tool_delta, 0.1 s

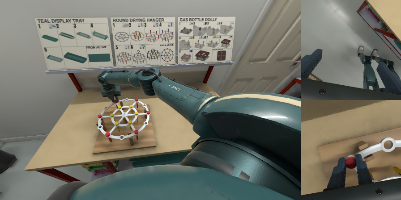R -249 474 531, -2 98 21, 99 0 12, 20. L -545 252 -26, 0 100 0, 79 0 61, 110. Base. Head -37 42. Camera 1415, 0 66 75, 100 0 0

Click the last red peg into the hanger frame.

R501500501500500500480 L502500501500500500500 B500500500 E500500
